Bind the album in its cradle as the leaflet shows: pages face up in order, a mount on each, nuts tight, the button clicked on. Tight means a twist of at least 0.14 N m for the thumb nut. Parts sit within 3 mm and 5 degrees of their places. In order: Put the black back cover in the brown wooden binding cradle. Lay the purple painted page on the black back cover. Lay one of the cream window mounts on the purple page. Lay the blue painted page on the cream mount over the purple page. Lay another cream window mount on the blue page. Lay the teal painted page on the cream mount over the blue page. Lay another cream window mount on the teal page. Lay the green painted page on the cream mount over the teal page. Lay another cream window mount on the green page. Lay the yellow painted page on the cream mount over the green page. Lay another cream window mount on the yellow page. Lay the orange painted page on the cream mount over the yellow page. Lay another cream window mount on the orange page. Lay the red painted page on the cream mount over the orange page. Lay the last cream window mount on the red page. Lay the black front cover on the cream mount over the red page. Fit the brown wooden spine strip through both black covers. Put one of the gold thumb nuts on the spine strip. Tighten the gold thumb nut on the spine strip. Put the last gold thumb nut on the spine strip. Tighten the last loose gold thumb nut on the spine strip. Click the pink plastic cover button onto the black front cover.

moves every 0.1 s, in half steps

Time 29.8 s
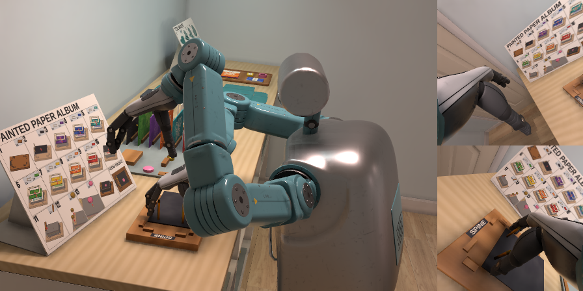C521 R482665562501600499401501513092t515493624i521601626m504600625e517616631 L469602509500600500600500492096t515512623i521394624m504394625e507604456

R499500492
R500500496
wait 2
Rt500503500i500497500m500496500
Rt500509500i500491500m500491500
Rt500512500i500489500m500488500
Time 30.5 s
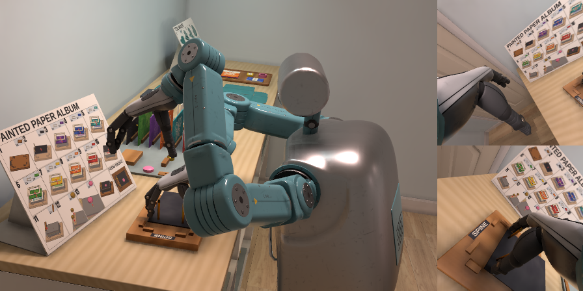C521 R482665560501600499401501513089t515495625i521598626m504598625e517616630 L469602509500600500600500492096t515512623i521394624m504394625e507604456

Rt500511500i500490500m500488500
Rt499500500i500501500m500499500
Rt500505500i500497500m500498500
Rt500509500i500494500m500497500
Rt501512500i500491500
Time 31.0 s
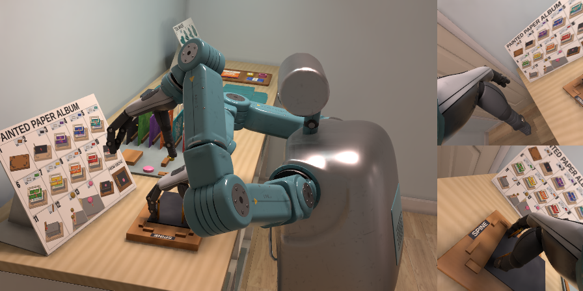C521 R482665560501600499401501513065t515507625i521587626m505587625e517616630 L469602509500600500600500492096t515512623i521394624m504394625e507604456

Rm500496500
Rt500509499i500494499m500494499
Rt500509499m500493499
Rt500510499i500495500
Rt499508499m500495500
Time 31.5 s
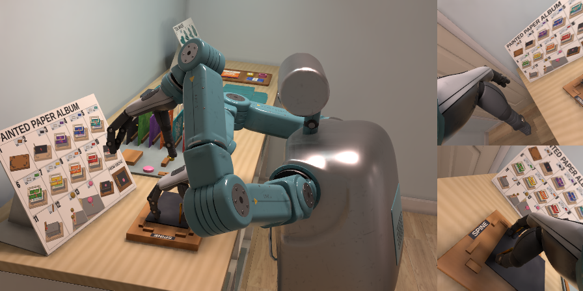C521 R482665560501600499401501513052t516514624i522580625m504582625e517616630 L469602509500600500600500492096t515512623i521394624m504394625e507604456

Rt499505499
Rt499503500i499500500
Rt499500500
Rm501499500
Rt499502500i500499500m501497500
Rt499501500
Ri500500499
Ri500501500
R504502498500498500500
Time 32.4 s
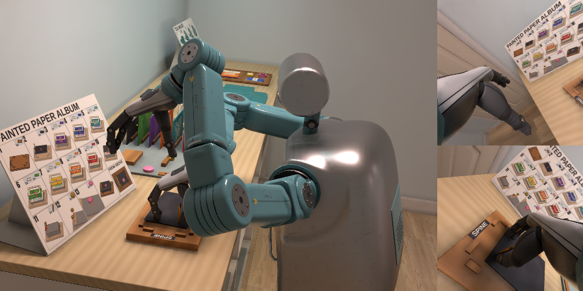C521 R482665560501600499401501513048t515515624i521577625m504579625e517616630 L469602509500600500600500492096t515512623i521394624m504394625e507604456

R506500497500496500500m500499500
R508500497500494500500
R506500497500494500500
R506500497
R504500500498498500500
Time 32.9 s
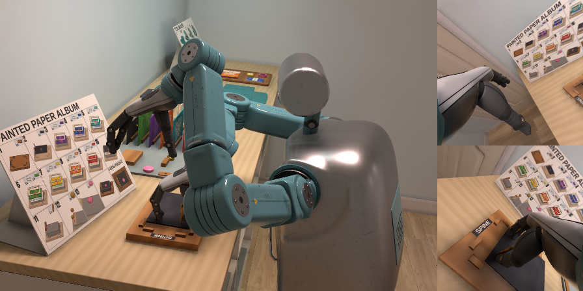C521 R483665560501600499400501509049t515515624i522579626m503579625e517616630 L469602509500600500600500492096t515512623i521394624m504394625e507604456

R504500500498498500500
R502500500500498500500
hold
hold
R500500498
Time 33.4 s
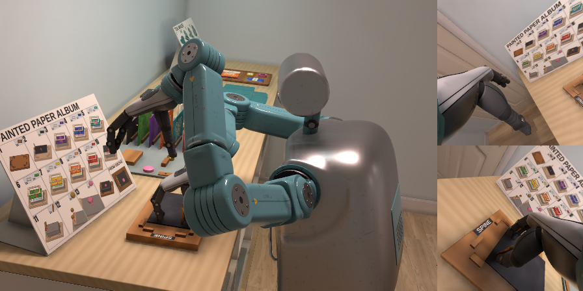C521 R484665560501600499400501508049t515515624i522579626m503579625e517616631 L469602509500600500600500492096t515512623i521394624m504394625e507604456

R499500494
R499500490
R499500488
R497500488
R497500488
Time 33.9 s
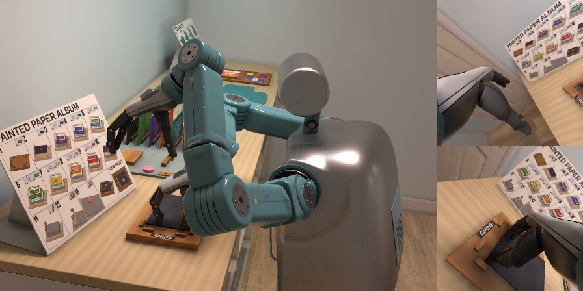C521 R483665557501600499400501508049t515515624i522579626m503579625e517616628 L469602509500600500600500492096t515512623i521394624m504394625e507604456

R499500488
R499500488
R497500492
R498500496
R500500498
hold
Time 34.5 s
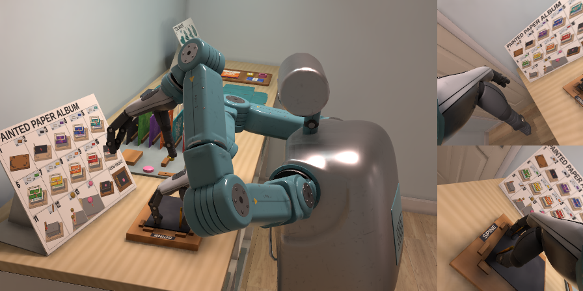C521 R483665555501600499400501508049t515515624i522579626m503579625e517616626 L469602509500600500600500492096t515512623i521394624m504394625e507604456

hold
R500500498
R500500496
R497500494
R497500492
R497498492500498500500
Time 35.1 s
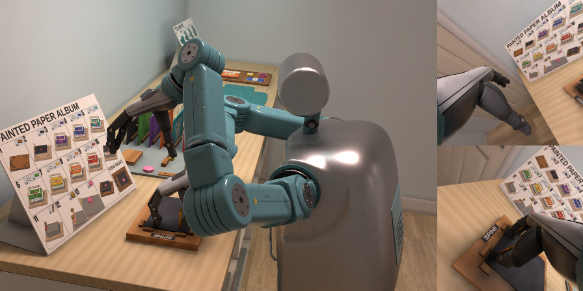C521 R482665554501600499400501508049t515515624i522579626m503579625e517616624 L469602509500600500600500492096t515512623i521394624m504394625e507604456

R499498492
R499500494
R500500496t500496500i500504500m501505500
Rt500501500i499500500m501499500
Rt500496500i500504500m501502500
Rt500498500i500502500m500502500
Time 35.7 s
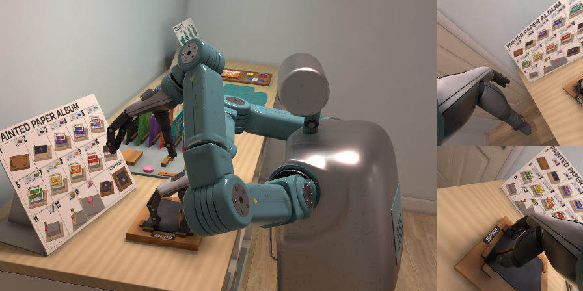C521 R482665553501600499400501507052t515513624i521581626m504580625e517616623 L469602509500600500600500492096t515512623i521394624m504394625e507604456

Rt500496500i500504500m500505500
R500500500m501505500
Rm501505500
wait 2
Ri500499500
Rt500496500i500504500m501506501
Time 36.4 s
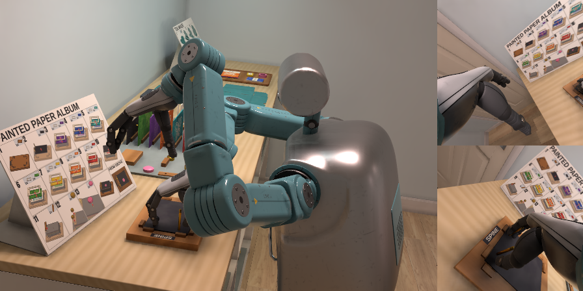C521 R482665553501600499400501507059t515510624i521584626m504585625e517616623 L469602509500600500600500492096t515512623i521394624m504394625e507604456

Rt500490500i500511499m501512500
Rt500485500i499518499m501519499
Rt500486500i499517498m501520498
Ri499511499m501512499
Ri500501500m499500500
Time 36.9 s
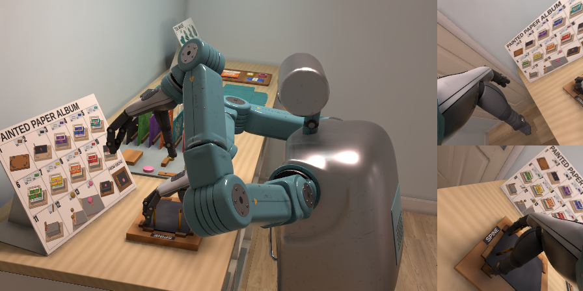C521 R482665552501600499400501507096t515494624i521603624m505607624e517616623 L469602509500600500600500492096t515512623i521394624m504394625e507604456

Rm499494501
Ri501496501
hold
hold
R500482500
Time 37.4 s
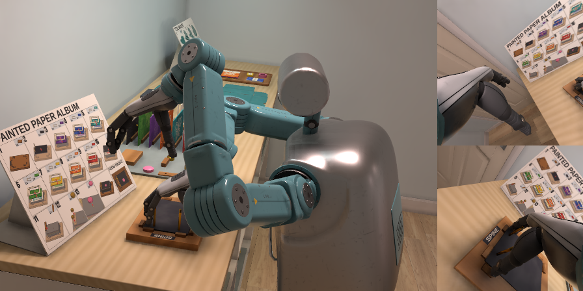C521 R482665552501600499400501507093t515493624i521600625m504601625e517616623 L469602509500600500600500492096t515512623i521394624m504394625e507604456

R498462502e506466499
R497440506e514436503
R497428512e521420506
R501432526500502500500e524422520 Le500502500
R504444544e528428535
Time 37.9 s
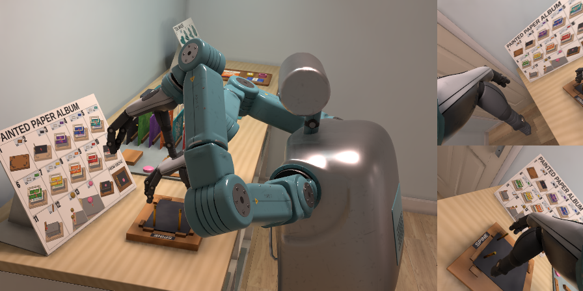C521 R482650555501600499400501507093t515493624i521600625m504601625e521601626 L469602509500600500600500492096t515512623i521394624m504394625e507604456

R508456562500504500500e529438553
R513466575500504500500
R514472579500504500500
R512474581500506500500
R514474581
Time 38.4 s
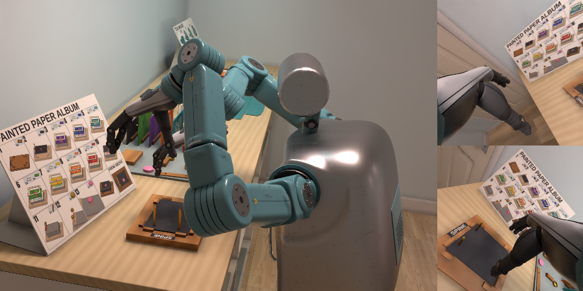C521 R485641575500600499401500511093t515493624i521600625m504601625e527591643 L469602509500600500600500492096t515512623i521394624m504394625e507604456

R514474581502504500500e531486569
R514474581502504500500
R514474579500506498500
R513476573e528510562
R510480563502504500500
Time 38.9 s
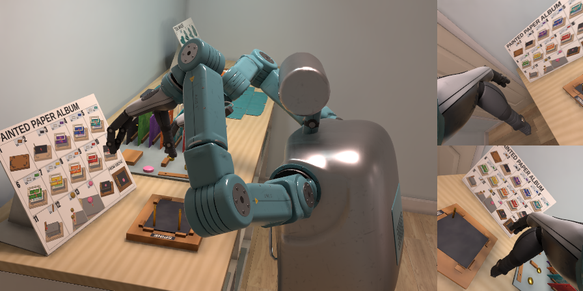C521 R488634594500600499401500515093t515493624i521600625m504601625e536590662 L469602509500600500600500492096t515512623i521394624m504394625e507604456

R507486548
R505490532
R504494518
R501498506
hold
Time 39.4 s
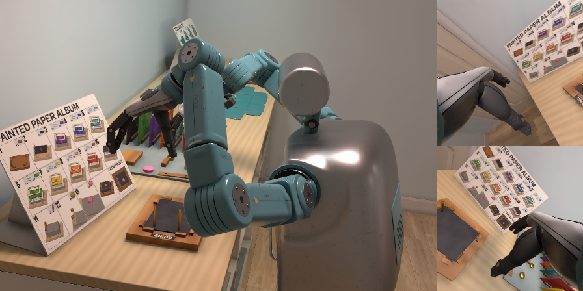C521 R490631604500600499401500516093t515493624i521600625m504601625e540591668 L469602509500600500600500492096t515512623i521394624m504394625e507604456

hold
hold
B499495506
B499485516
B498475527
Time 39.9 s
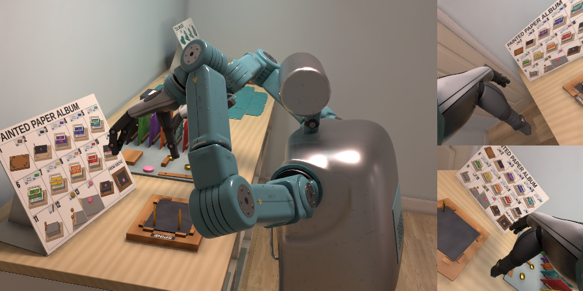C521 R490631603500600500401500515093t515493624i521600625m504601625e538591669 L470602508500600500600500493096t515512623i521394624m504394625e511604456

B497466537
B497457547
B497450555
B496444561
B496439566
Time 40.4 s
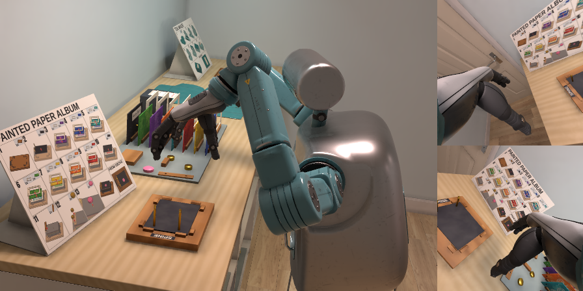C521 R494631606500600500400500495093t515493624i521600625m504601625e529591679 L494602508500600500599500513096t515512623i521394624m504394625e542604465

B497436570
B497435572
B497435571
B497437569
B497440566
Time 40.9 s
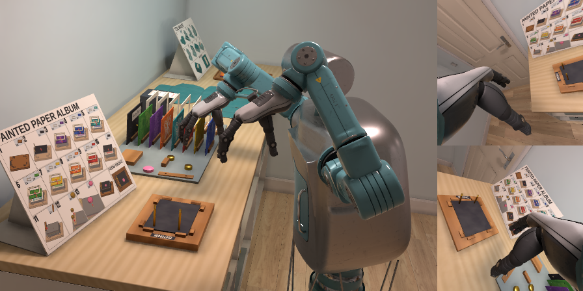C521 R499631610500600500405500468093t515493624i521600625m504601625e512591690 L525602516499600500592501540096t515512623i521394624m504394625e584604487

B497445561
B497451554
B497458546
B497467536
B498477526
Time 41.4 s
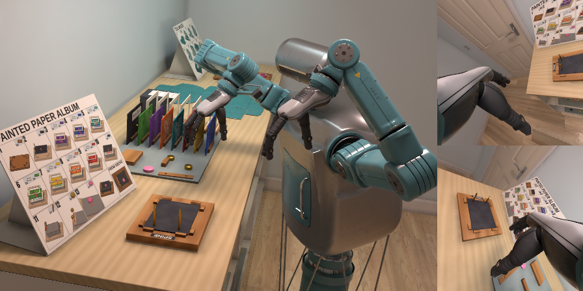C521 R501631614500600500413500450093t515493624i521600625m504601625e498591695 L545602527500600500582501557096t515512623i521394624m504394625e609604510

B499487515
hold
hold
hold
hold
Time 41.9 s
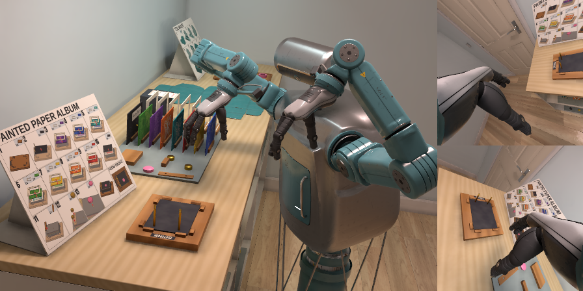C521 R501631613500600500415500448093t515493624i521600625m504601625e497591695 L548602528500600500580500559096t515512623i521394624m504394625e611604513

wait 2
Ri500501500
Rt501498499i500503499m500502500
Rt501496499i500505499m500504500
Rt500495499m500505500
Rm500504500
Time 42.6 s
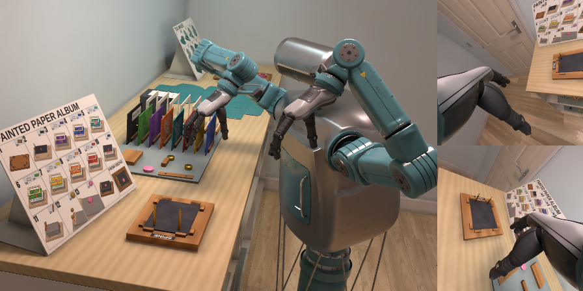C521 R501631614500600500415500448096t515488623i522605624m504605625e497591695 L548602528500600500581500559096t515512623i521394624m504394625e611604513

hold
hold
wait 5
R493498517497502500500t500502501i500499501m500498500 L487506501500502500500t500499500i500501500
R485496538494506498500t500506501i500495501m500497500 L474514501501506498500t500498501i500502501m500503500e483504496
R476496561490510497500m500495500 L459522506501508496500t500493502i500504501
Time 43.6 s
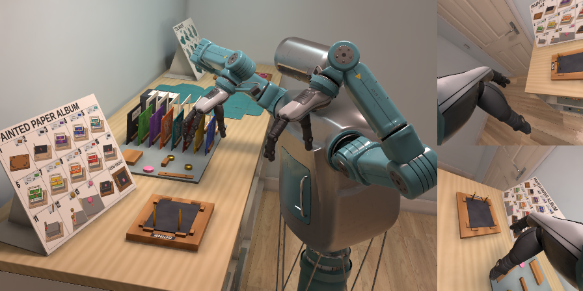C521 R499631619501600496413499450096t515490624i521601626m504604625e496592700 L544604529501600500582499557096t515511623i521396625m504395625e610604513

R471494575488512496500t500506501i500495501m500495500 L448528505501510496500t500497501e471504496
R468494583488512496500t500505501i500500499m500495500 L440530504502512497500m500503500
R467492582490512497500t500506500i500500498m500495500 L440532504502512497500t500498500i500502500
R468490583488514499500t500507500i500497498m500495500 L443530504500512497500i500502500m500501500
R468492583487514498500t500507499m500493500e529528594 L443532504500512497500t500489502i500508501m500503500
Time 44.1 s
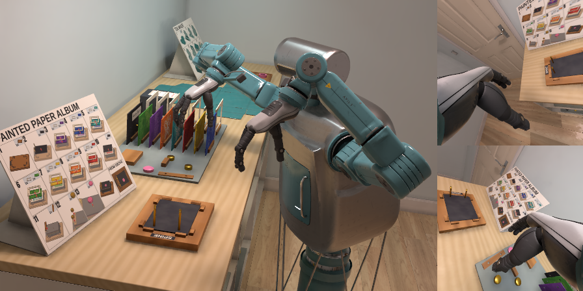C521 R491629641501599484408495461079t515501625i521593626m504596625e498599725 L529612530505600501588495548091t515505625i521401625m504398625e602604512

R467492582488512496500t500506499i500494499 L440532504502512497500t500498500i500502500m500504500
R467492582488512496500t500503500m500493500 L442532503502512497500t500491501i500506501
R469492581488514496500t500504500i500495500m500495500 L443530504501512498500t500503499i500499499
R468494583488514496500t500506500i500495500m500493500 L443530504501512498500t500499500i500501500m500502500
R465494583487512498500t500509500i500495500 L443532504502512497500t500487500i500509500m500507500
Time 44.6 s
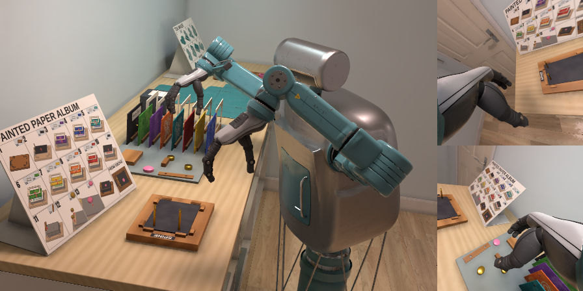C521 R482627662502596472404494473064t515508625i521586625m504587625e508609748 L513621531508600502592491537081t515501625i521405626m504403625e592604513

R465494583487512498500t500505500i500493500m500493500 L443532504501512496500t500499499i500503500m500505500e465494507
R470494584488514496500t500503500m500494500 L443530504500512497500t500500499i500502500m500504500
R471496582488514496500t500505500i500493500m500493500 L443530504501512498500t500499500i500502500m500503500
R471500582487514498500t500510500m500490500 L443532504502512497500t500484500i500511500m500507500
R471504582487514498500t500510500i500495500m500495500 L443532504501512496500t500497500i500503500m500504500
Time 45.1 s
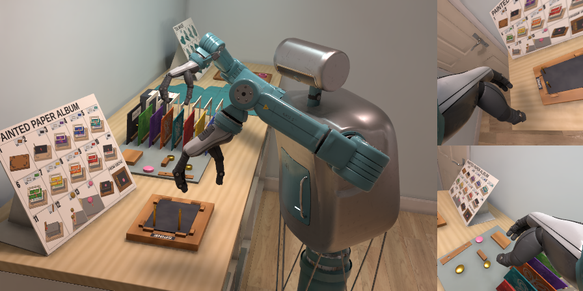C521 R474626682500592461401494485047t515516625i521578625m504577625e524619763 L500628532512599502595488528066t515492625i521413626m504410625e581603515

R473508584487514498500t500503500i500495500m500495500 L443532504500512497500t500499500
R474510582487514498500t500504500i500495500m500495500 L443532504501512498500t500496499i500503500m500505500
R475514583487514498500t500504500i500495500 L443532504501512498500t500502499i500500499m500502500
R475518583487514498500i500495500m500495500 L443530504502512497500m500502500e453502521
R475522583485514497500t500501500i500498500m500499500e552522517 L443530504502512497500t500503500i500500499m500501500
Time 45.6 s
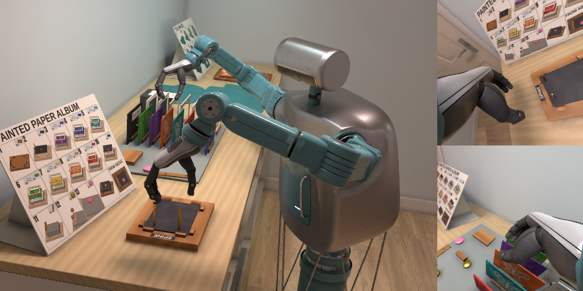C521 R466629706496586448400495499030t515524625i521570625m504569625e540626771 L483637533517599502597483515060t515490624i521415625m504415625e568605520

R478526583485514497500t500508498i500495499m500497499 L442530506501512498500t500498500i500503500m500503500
R478526583487516498500t500502500i500498500m500498500 L440534504500512497500t500495500m500501500
R479522581487516498500t500505499i500497500 L443528504500512497500t500487499i500508500m500504499
R482520573488514496500t501515496i500491498m500495499e525514506 L450526504500512497500t500499500i500501500m500501500
R482520563490510497500t500502500i500497500m500497500 L456526503501510498500t500492500i500506500m500504500
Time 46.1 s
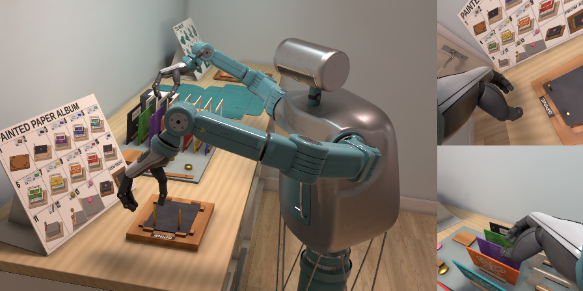C521 R461635727491579439401499513014t516535622i521563624m504565625e551630773 L469645534520598501598480504048t515483624i521421625m504418625e554608529

R485514548491508499500t500504499i500497499 L464520502501506498500t500504500i500499500
R491512533494506498500t499493502i500503501 L477512501500504500500m500502500
R496504517t500501500i500499500m500499500 L489506502
R498500506500502500500t500496501i500502501m500501500 Lt500502500
L498500499
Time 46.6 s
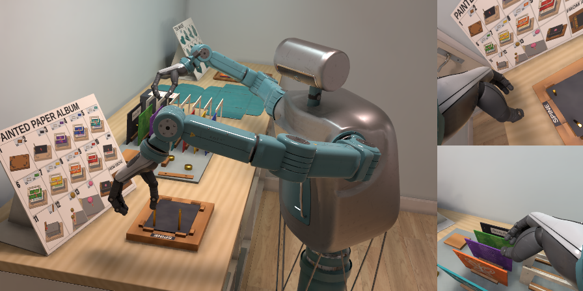C521 R459637733490576436401500516017t515532624i521563625m504564625e552631773 L464648534520598500598480501050t515486624i521421625m504421625e548610533

Rm500501500
hold
hold
R501506498m500499500
R501510498i500499500
R500512500t500503500i500498500
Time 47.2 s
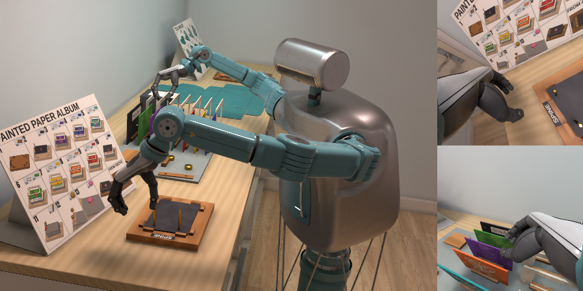C521 R459638733490576436401500516020t515530624i521564625m504564625e553631774 L464648534520598500598480501050t515486624i521421625m504421625e548610533

R500512500t500500501i500499500
R502512501t500503500i500498500m500499500
R502512501t500499500i500499500
R500512500i500500501
R500512500t500499500i500501500
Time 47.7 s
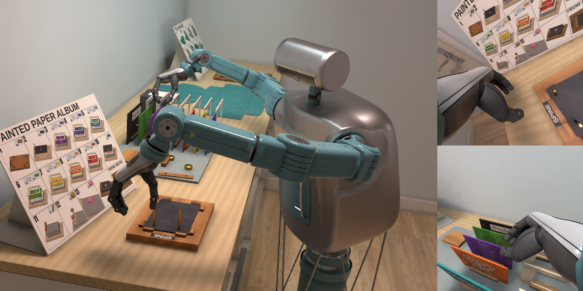C521 R459641733490576436401500516018t515531624i521563626m504563625e554632774 L464648534520598500598480502050t515486624i521421625m504421625e548610533

R500512500
R500512500
R500512500t500501500i500499500
R500510500i500499500
R500510500
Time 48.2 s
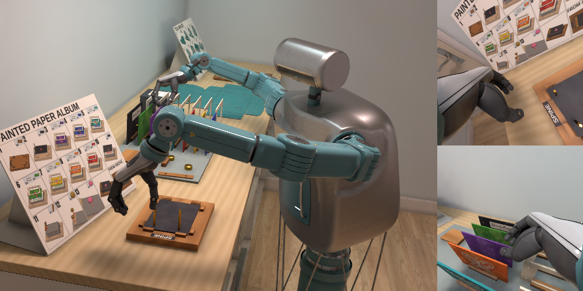C521 R459645733490576436401500516017t515531624i521562625m504563625e555632774 L464648534520598500598480502050t515486624i521421625m504421625e548610533

R500512500
R500512500t500501500i500499500
R500512500t500505499i500496499m500499500
R500512500t500500501i500499500
R500512500t500499500i500501500
